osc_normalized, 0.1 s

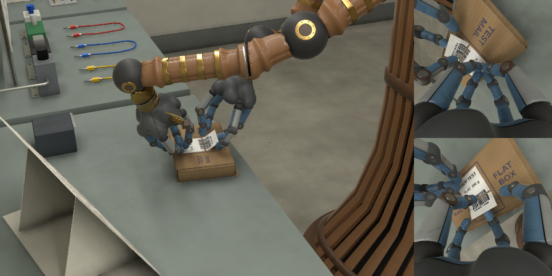R 629 24 66, 48 -2 -88, -88 5 -48, 27, tips 0 -31 180, 60 0 179, -1 16 179, -60 0 179. L 734 40 60, -44 -23 -87, 20 92 -34, 6, tips 0 11 178, 14 0 179, 0 -14 179, -13 -1 179. Base. Camera 1084 1423 847, -26 -84 -47, -95 32 -4

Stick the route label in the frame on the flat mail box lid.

[-0.033, 0.002, 0.001, 0.000, 0.000, 0.000, 0.78, 0.000, 0.000, 0.000, 0.000, 0.000, 0.000, 0.000, 0.000, 0.000, 0.000, 0.000, 0.000, 0.000, 0.000, 0.000, 0.000, 0.000, 0.000, 0.75, 0.000, 0.000, 0.000, 0.000, 0.000, 0.000, 0.000, 0.000, 0.000, 0.001, 0.008, 0.000, 0.000, 0.000, 0.000]
